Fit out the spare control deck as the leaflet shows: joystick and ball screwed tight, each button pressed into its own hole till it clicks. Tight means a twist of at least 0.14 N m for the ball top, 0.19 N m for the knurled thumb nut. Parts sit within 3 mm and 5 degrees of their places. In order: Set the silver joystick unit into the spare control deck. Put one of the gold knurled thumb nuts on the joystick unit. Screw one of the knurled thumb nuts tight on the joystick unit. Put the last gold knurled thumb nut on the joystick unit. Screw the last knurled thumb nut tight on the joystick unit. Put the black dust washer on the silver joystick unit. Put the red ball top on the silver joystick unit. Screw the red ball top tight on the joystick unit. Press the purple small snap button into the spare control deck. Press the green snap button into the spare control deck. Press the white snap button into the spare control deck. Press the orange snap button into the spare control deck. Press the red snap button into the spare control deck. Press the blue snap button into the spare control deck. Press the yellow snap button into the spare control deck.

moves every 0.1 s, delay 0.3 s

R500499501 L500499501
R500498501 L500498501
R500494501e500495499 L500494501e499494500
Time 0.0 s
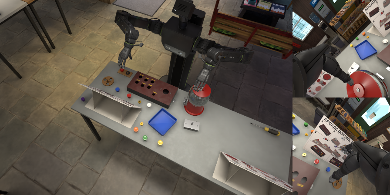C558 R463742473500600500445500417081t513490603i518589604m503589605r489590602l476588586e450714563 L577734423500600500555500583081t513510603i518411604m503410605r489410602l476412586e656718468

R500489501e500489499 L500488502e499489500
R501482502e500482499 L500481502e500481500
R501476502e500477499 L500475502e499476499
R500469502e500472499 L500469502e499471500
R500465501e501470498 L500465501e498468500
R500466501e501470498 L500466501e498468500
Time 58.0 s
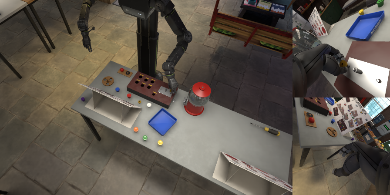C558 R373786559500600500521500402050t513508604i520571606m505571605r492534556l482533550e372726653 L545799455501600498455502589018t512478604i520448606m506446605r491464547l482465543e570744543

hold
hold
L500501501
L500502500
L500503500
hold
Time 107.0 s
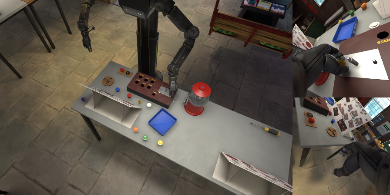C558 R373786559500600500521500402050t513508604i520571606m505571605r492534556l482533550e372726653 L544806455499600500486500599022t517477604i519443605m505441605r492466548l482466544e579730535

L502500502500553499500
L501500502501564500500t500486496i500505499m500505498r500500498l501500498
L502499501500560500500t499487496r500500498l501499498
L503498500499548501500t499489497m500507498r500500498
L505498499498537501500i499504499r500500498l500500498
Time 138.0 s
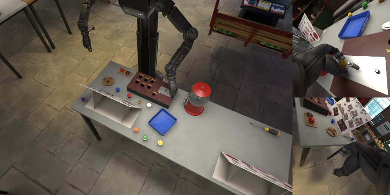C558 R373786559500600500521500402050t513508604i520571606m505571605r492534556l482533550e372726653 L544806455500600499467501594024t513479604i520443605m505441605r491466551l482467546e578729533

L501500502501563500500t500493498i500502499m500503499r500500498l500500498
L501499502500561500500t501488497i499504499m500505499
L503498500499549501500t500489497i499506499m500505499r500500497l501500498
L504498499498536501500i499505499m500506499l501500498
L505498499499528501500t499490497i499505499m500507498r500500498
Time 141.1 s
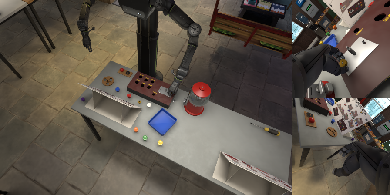C558 R373786559500600500521500402050t513508604i520571606m505571605r492534556l482533550e372726653 L546806455501600499557500582023t516478604i521443605m505441605r492466548l482465543e581714525

L500499499499461500500
L501499499499447500500
L502499498498436500500i501500501
L504499499498436499500t497500501i500502500m500499500r500501508l501502507
L503499500498454499500i499500500m500501500
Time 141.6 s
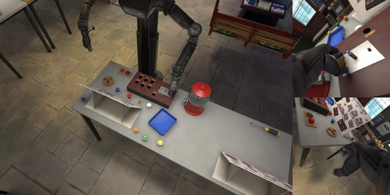C558 R374786559500600500521500402050t513508604i520571606m505571605r492534556l482533550e372726653 L545806456500600500526500597024t516478603i520441605m505441605r492466548l482465543e582717529

L502499501499480499500t498495499i499503499m500503499r500500505l500501504
L501499501500514499500t500489498i499505499m500506499r500499499l500499499
L501499501500541499500t501487496i500506498m500507498r500500497l501500498
L501500501500559500500i500505499l501500498
L501500502500563500500t500487497i500505499m500506499r500500498l500500498
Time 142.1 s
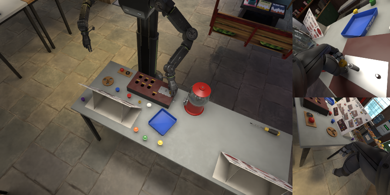C558 R373786559500600500521500402050t513508604i520571606m505571605r492534556l482533550e372726653 L545806455500600498461502592023t513478604i519443605m505442605r492467555l482467550e577730532

L501499501500554501500t498489497m500506498r500500498l500500498
L502499500499540501500i499506499r500500498l500500498
L503499499499529501500t496491497i499504499r500500498
L504498499499524501500
L505498499499521500500t494491497m501508497r500499498l500499498
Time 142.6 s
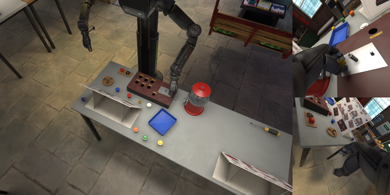C558 R374786559500600500521500402050t513508604i520571606m505571605r492534556l482533550e372726653 L544806456500600500524500597015t516473603i520446604m504444605r492467551l482467546e582719529

L505498498498521500500
L504498498499527500500
L504498498499539500500t491492498m500507498r499499499l500499499
L503498498499551501500
L503498498499561502500t488492497
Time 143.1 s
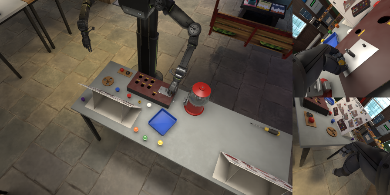C558 R373786559500600500521500402050t513508604i520571606m505571605r492534556l482533550e372726653 L544806456499600500555501583014t518473603i519447604m505444604r492466548l482466544e581713525

L502498498499561503500
L500498500499545503500r500499499
L498498502500527502500
Lt501491497i499508498m501504498
L499498504t505492498i499508498r500499500
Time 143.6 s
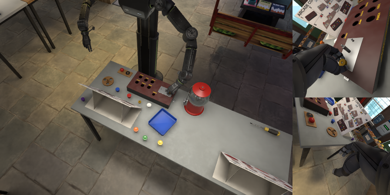C558 R373786559500600500521500402050t513508604i520571606m505571605r492534556l482533550e372726653 L546806455500600500594500535018t512475604i520443605m505445605r491465547l482465543e574724523

Lt507491498m500502499
hold
Lt507490498
Lt505493499i500505499m500502499
Lt501498500i500501500m500501500
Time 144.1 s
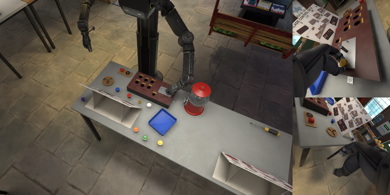C558 R374786558500600500521500402050t513508604i520571606m505571605r492534556l482533550e372726653 L546806454498600500599502513016t507474603i520444605m505446604r491464547l482465543e568727519

Lt500501500i500499500m500499500
Lt500501500i500499500m500498500
Lt501502500i500498500m500498500
Lt501502500i500497500m500498500
Lt501503500m501497500
Li500499500
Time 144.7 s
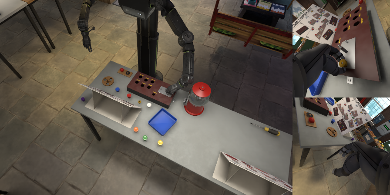C558 R374786559500600500521500402050t513508604i520571606m505571605r492534556l482533550e372726653 L546806455499600500599501512020t505476603i520443605m505445604r491464547l482465543e568727519

Lt501502500m500498500r500501501l500500501
Lt504502500i500499500m500498500r500500503l501502502
L501499501500494500500t505503501m500498501r500501504l500502504
L501500501500475500500r500503504l500501503
L501500501500456500500r500502503l500500502
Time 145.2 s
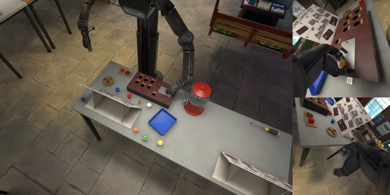C558 R373786559500600500521500402050t513508604i520571606m505571605r492534556l482533550e372726653 L546806455499600500599501512026t507479603i520440605m506441604r491464547l482465543e568727519

L500499501499444500500t502500500r500501504l500500501
L500499502499442501500t501497500i500502500m500503500l501500504
L499498502499458502500t501495500i500504500m500505500
L498498502499478503500i500504500
L498498501499495502500t500496500i500504500m500505500
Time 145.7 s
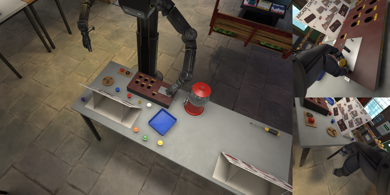C558 R373786559500600500521500402050t513508604i520571606m505571605r492534556l482533550e372726653 L546806455500600500589500545030t512482604i520440605m506439605r492467553l482467547e576723525

L498499501499505501500t500496500i500504500m500505500
L499499501499514500500t500501500i500504500m500505500
L500500502500521500500t500498500i500501500m500501500
L500500502500526500500t501486496i499505498m499505497r500500499l500500499
L500500502500529500500t503474490i498511496m499511494r500500498l500500498
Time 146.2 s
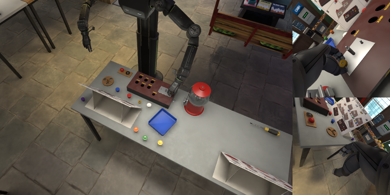C558 R373786558500600500521500402050t513508604i520571606m505571605r492534556l482533550e372726653 L545806455499600499570502572021t512478605i520444605m506445605r492466555l482467550e581718527

L500499502500530500500t504468486i498515495m499515493r500500497e481513488
L500499501500531500500i498515494l501500498
L499499501500530500500t501474489i498515495m500513494r500500498l501500498
L499499502500529501500t499473488i498516494m500514494r500500498
L499499502500522500500t497476490i498514495m500511495r500500498l500500498
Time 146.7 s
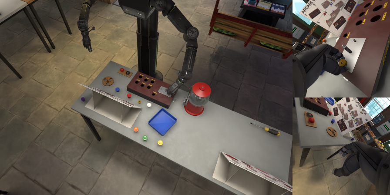C558 R374786559500600500521500402050t513508604i520571606m505571605r492534556l482533550e372726653 L546806455499600499589501546016t514475604i520445605m505447605r492466553l482467549e576724526

Lt496472488i498516495m500512495r500500498l500500498
Lt496471487i498517494m501512494r500500498
L499499503500502500500t495471487r500499498l500499498
hold
Lt494471486i497516494
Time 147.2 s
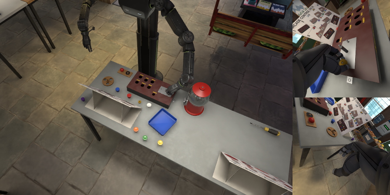C558 R374786558500600500521500402050t513508604i520571606m505571605r492534556l482533550e372726653 L546806454498600500599502515015t518475604i519445605m504449604r492467550l482467546e568727520

L500499503t496477491i498512496m500509496
Lt498492498i500504499m500503499
Lt500501500i501500500m500499500
Lt500501500i500499500
Lt500502500i500498500m500499500
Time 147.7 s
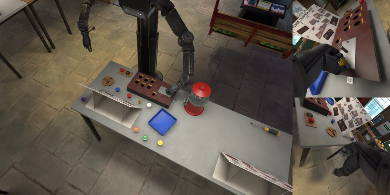C558 R374786558500600500521500402050t513508604i520571606m505571605r492534556l482533550e372726653 L546806454498600500599502513016t517475604i520445605m505448605r492466548l482466544e567727520

L500499502t500502500i500497500m500499500
Lt499505500i500495500m500495500r500500501l500500501
Lt497505500m501493500r500501504l500501503
Lr500501503
Lt497501500m501497500
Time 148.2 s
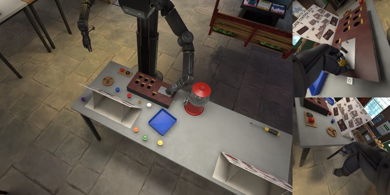C558 R373786559500600500521500402050t513508604i520571606m505571605r492534556l482533550e372726653 L545806455498600500599502513022t517478604i521443605m504445605r492466548l482466544e567727520

L500499501500497500500t498500500r500500502l500500501
L501500500500480500500m500501500l500500501
L501500501500460499500t499500500l500500501
L501499501500446500500r500500502l500500501e542475525
L500499503499441500500t499499500i499501500m500501500r500499502l501500502
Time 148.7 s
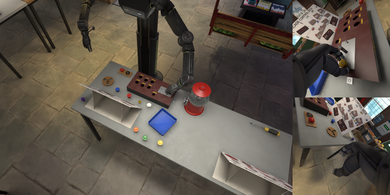C558 R373786559500600500521500402050t513508604i520571606m505571605r492534556l482533550e372726653 L546806455498600500599502513031t514483604i520439605m505438605r492467552l482467547e568727520

L499499503499454502500t500495500i499505500m500505500
L498499503499474502500t500495500
L498499502499492503500t500495500i500505500m500505500
L498499502499502501500t500496500i500505500m500505500
L500499501499511501500t500495500i500505500m500505500
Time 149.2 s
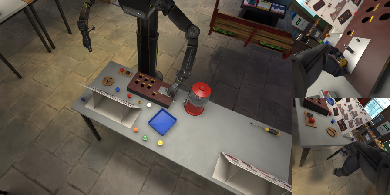C558 R374786559500600500521500402050t513508604i520571606m505571605r492534556l482533550e372726653 L546806455501600499575500567028t513481604i520440605m505441605r492466555l482467549e580719526

L500500501500519500500t500497499i500501499m500501499
L500500502500525500500t501485496i499507498m500506497r500500499l500500499
L501500502500528500500t502474489i498512495m499512494r500500497l500500498
L500499501500530500500t503469486i498516494m499515493
L500499501500530500500t501475490i498514495m500513494l500500498
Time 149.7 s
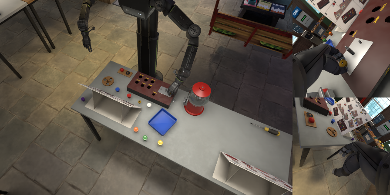C558 R373786559500600500521500402050t513508604i520571606m505571605r492534556l482533550e372726653 L545806455499600499575502566020t513478605i520445606m505445606r492466555l482467550e580719527

L499499501500530500500t500478492i498513496m501511495r500500498l500500498
L499499501500530500500t499476490i498514495m500512495r500500498
L499499502500524500500t498475489r500500498l500499498
L499498502500516500500t498472487i498516494m500513494r500500498
Lt497472487i497516494r500500498l500499498
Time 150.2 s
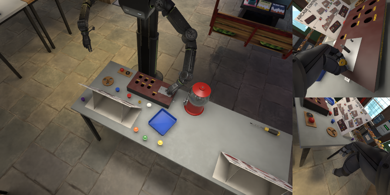C558 R374786558500600500521500402050t513508604i520571606m505571605r492534556l482533550e372726653 L546806455499600499594502534016t516475604i520446605m505447604r492466552l482467547e574726524

Lt496472487r500500498
L499499502500501500500t495472487m500511495r499499498l500499498
hold
hold
Lt498475490i498515495r500499499
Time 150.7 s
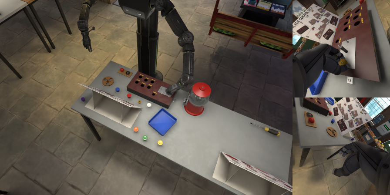C558 R374786558500600500521500402050t513508604i520571606m505571605r492534556l482533550e372726653 L546806454498600500599502513015t518475604i520446605m504448604r492466549l482466544e568728520

Lt497488496i499507498m501505498
Lt500501500i500499500m501500500r500500501
Lm500499500r500501501
L500499502t499501500i500498500m500498500
Lt499501500i500498500m500498500
Lt499503500i500496500m500496500
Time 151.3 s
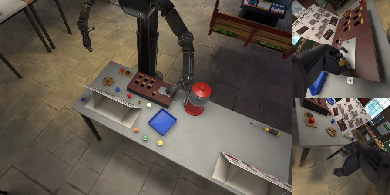C558 R374786558500600500521500402050t513508604i520571606m505571605r492534556l482533550e372726653 L545806454498600500599502513018t518477604i520445605m504447604r492465548l482465543e567728520

Lt497506500i500496500m500494500r500500502l500500502
Lt496505500m501494500r500501505l500502504
Lt496503500m501497500l501503504
L500499501500499500500i500499500r500500502l501502504
L500499501500485500500r500500502l500500502
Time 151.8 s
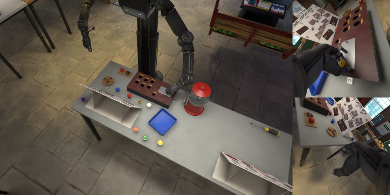C558 R373786559500600500521500402050t513508604i520571606m505571605r492534556l482533550e372726653 L545806455498600500599502513028t516481604i520440605m504441605r492466549l482465544e567728520

L501499501500466500500l500500502e531487520
L501499502500449500500t499499500r500500502
L501499503500440500500r500500502
L499499503499449501500t500495500i500504500m500504500l500500501
L498498503498469502500
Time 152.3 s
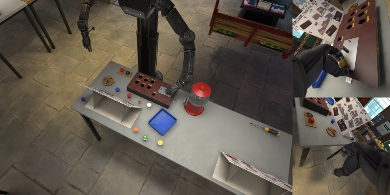C558 R373786558500600500521500402050t513508604i520571606m505571605r492534556l482533550e372726653 L546806454499600500595501531031t513483604i520439605m505439605r492466554l482467549e571727522

L498498502498488503500t500496500i500504500
L499499501499500502500t500496500i500504500m500504500
L500499501500509501500i500504500
L500499501500517500500t500501500i500504500m500504500
L500499501500524500500t500499500i500501500m501500500
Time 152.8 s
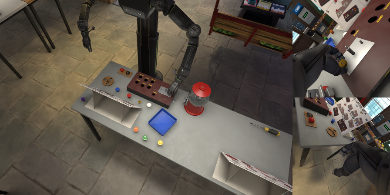C558 R373786559500600500521500402050t513508604i520571606m505571605r492534556l482533550e372726653 L545806455499600499569502572023t513478604i520443605m505443605r492466555l482467550e581718527

L501500501500528500500t500487496i499506498m500505498r500500499l501500499
L500500501500530500500t502475491i498512496m500510496r500500497l501500498e482514489
L500499502500530500500t503469486i498516494m499514493
L499499502500530500500t503471487l501500498
L499499501500530500500t502471487i498517494m500514494r500500498l500500498
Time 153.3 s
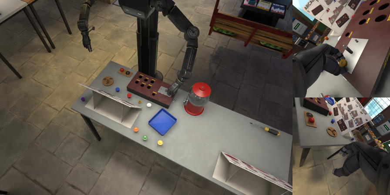C558 R373786559500600500521500402050t513508604i520571606m505571605r492534556l482533550e372726653 L546806455499600499585502553019t513477604i520445605m505446605r492466555l482467549e578723527

L499498501500526500500r500500498
L499498502t499472488m500513495r500500498l500500498
L499498503500509500500
Lt496471487m500511495r500500498l500499498
hold
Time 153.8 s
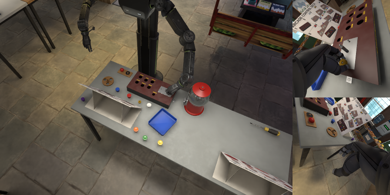C558 R374786558500600500521500402050t513508604i520571606m505571605r492534556l482533550e372726653 L546806454498600499598502518015t518475604i521446605m505448604r492467551l482467546e570727521

hold
Lt495471487r500499498l500499499
Lt496485495i498509498m500506498r500500499
Lt500499500i500500501m499500500r500500501l500500501
Lt500501500i500499500m500499500l500501501
Lt500501500i500498500m500498500r500500501
Lt500501499i500498499m501498499
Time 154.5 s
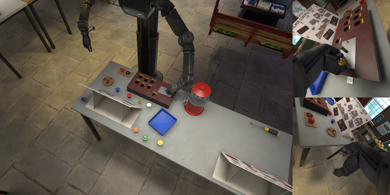C558 R374786558500600500521500402050t513508604i520571606m505571605r492534556l482533550e372726653 L546806454498600500599502513016t518475604i521446606m504448605r492466548l482466544e568727520

Lt500502499i500497499m500498499
Lt498506500i500495500m501494500r500500502l500500501
Lt496505500i499496500r500500503l501500503
Lt496503501
Lt497501501l500500503
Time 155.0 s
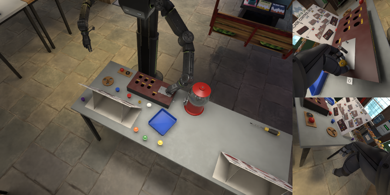C558 R373786559500600500521500402050t513508604i520571606m505571605r492534556l482533550e372726653 L545806455498600500599502513023t518478604i521442605m504444604r492466550l482467545e568727520

L500500501500489500500t498500500r500500502l500501502
L501500500500470500500l500500501
L501499501500452500500t499500500r500500502l500500501
L501498502500442500500l500500501e539470521
L499498502499446501500t499496500i500504500m500504500r500500501
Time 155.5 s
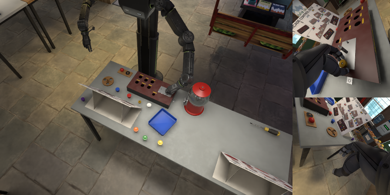C558 R373786559500600500521500402050t513508604i520571606m505571605r492534556l482533550e372726653 L545806455498600500598502518031t514483604i520439605m505439605r492467553l482467549e568727520

Lt500495500
L498499502498484503500t500495500i500505500m500504500
L499498502499498502500t500496500i500504500m500504500
L500499502500507501500t500496500i500504500m500504500
L500499502500515500500t500501500i500505500m500504500
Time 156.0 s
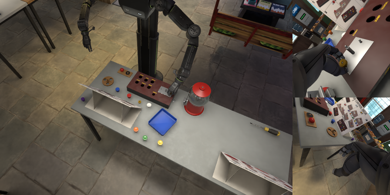C558 R374786559500600500521500402050t513508604i520571606m505571605r492534556l482533550e372726653 L546806455500600499570501572024t513479604i520443605m505442605r492467555l482467550e580719527

L500500501500523500500t500496499i499502500m500501500
L500500501500527500500t501484495i498508497m500506497r500499499l500500499
L500500502500530500500t503472489i498513495m500511495r500500497l501500498
L500499502500530500500t503468486i498516494m500514494
L499498502500530500500i498517494m500514494r500500498l501500498
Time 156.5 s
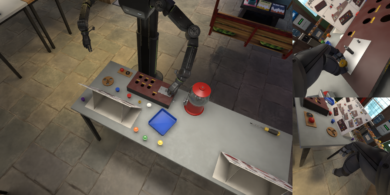C558 R373786559500600500521500402050t513508604i520571606m505571605r492534556l482533550e372726653 L545806455499600499579501561020t513478605i520445606m505445605r492467555l482467550e580720527

L499498502500530500500t502471487r500500498l500500498
L498498502500527500500t500471487r500500498
L498498503500519500500r500500498l500500498
L499499503500511500500
Lt497470486m499512494r500500498l500499498
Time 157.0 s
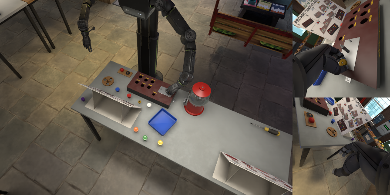C558 R374786558500600500521500402050t513508604i520571606m505571605r492534556l482533550e372726653 L546806455498600499597502526016t517475604i521446605m505447604r492466551l483467547e573726523

hold
Lt495470486r499499498
hold
Lt497482494i498510497m501507497
Lt500497500i499501500m501502500r501501501
